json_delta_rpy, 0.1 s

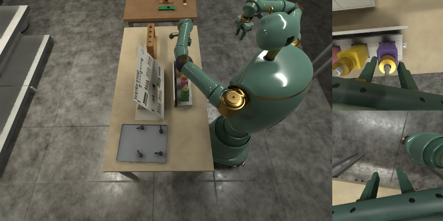R 361 -314 223, 0 0 -100, -94 35 0, 40. L 577 -5 150, 0 0 -100, 47 -89 0, 47. Base. Camera -18 704 1071, 34 -30 -89, -70 -71 -3

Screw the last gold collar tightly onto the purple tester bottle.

{"left": {"rotation": {"roll": 0.1, "pitch": 0.0, "yaw": 10.5}, "grip": 0.42}}
